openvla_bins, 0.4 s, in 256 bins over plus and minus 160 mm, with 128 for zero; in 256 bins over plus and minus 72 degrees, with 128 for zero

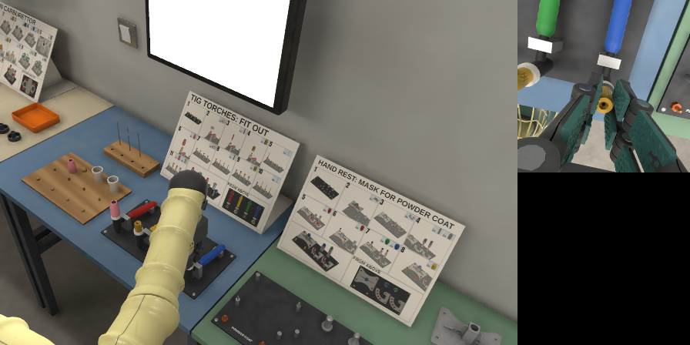R -177 212 1135, -10 76 64, 78 46 -42, 14. Base. Camera 1026, 10 -76 -64

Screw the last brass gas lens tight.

128 128 128 128 130 130 0 128 128 128
